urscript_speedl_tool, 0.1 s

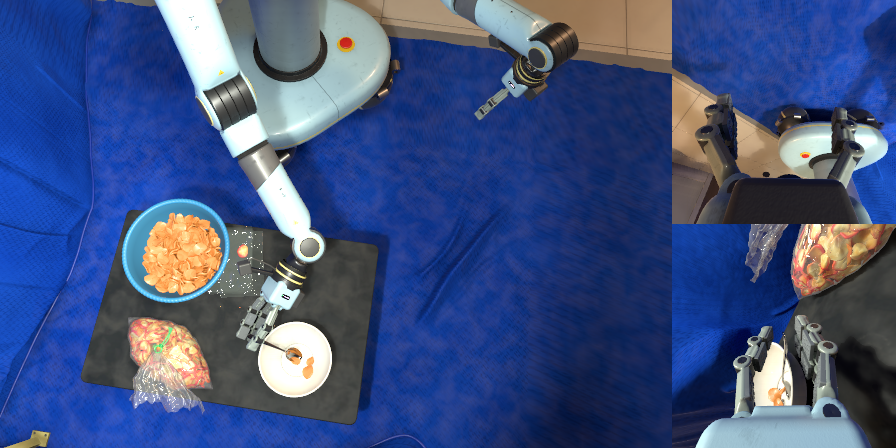R -174 1062 80, -52 29 -81, -39 75 53, 28. L 363 1004 595, -9 99 12, -80 0 -59, 104. Camera 1147, 0 96 30, 100 0 0

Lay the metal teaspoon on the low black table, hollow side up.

speedl(in_tool([-0.012, 0.009, -0.014, 0.02, 0.04, -0.01]), a=5) # right
rq_move(186) # right
speedl(in_tool([0.000, 0.000, 0.000, 0.00, 0.00, 0.00]), a=5) # left
rq_move(0) # left
